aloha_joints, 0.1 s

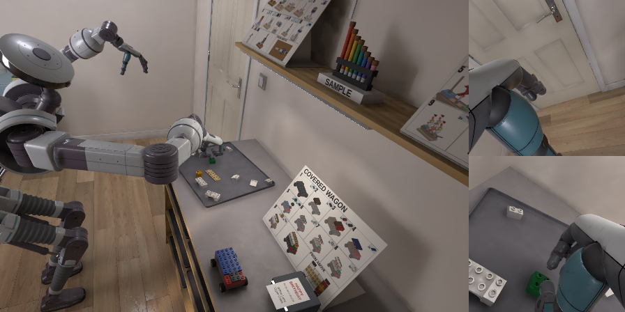R joints 132 42 -101 102 53 -71 80, 859 -144 41, 5 -1 -100, 98 -18 5, 9, tips 24 37 134, 26 79 135, 9 55 93. L joints 134 85 -61 118 83 -94 40, 600 481 329, 0 0 -100, -98 -18 0, 119, tips 21 14 152, 30 -130 154, 6 -130 154. Torso joints 279. Camera 269 -1279 866, 46 71 -53, 87 -47 11
[2.330, 1.483, -1.065, 2.055, 1.441, -1.643, 0.698, 1.00, 0.021, 0.014, 0.152, 0.030, -0.130, 0.154, 0.006, -0.130, 0.154, 2.304, 0.725, -1.767, 1.781, 0.922, -1.241, 1.394, 0.08, 0.024, 0.037, 0.134, 0.026, 0.079, 0.135, 0.009, 0.055, 0.093, 0.279]

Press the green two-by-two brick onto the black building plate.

[2.330, 1.483, -1.065, 2.054, 1.441, -1.644, 0.698, 1.00, 0.021, 0.014, 0.152, 0.030, -0.130, 0.154, 0.006, -0.130, 0.154, 2.300, 0.726, -1.774, 1.783, 0.916, -1.235, 1.401, 0.08, 0.024, 0.036, 0.134, 0.026, 0.079, 0.135, 0.008, 0.055, 0.093, 0.279]
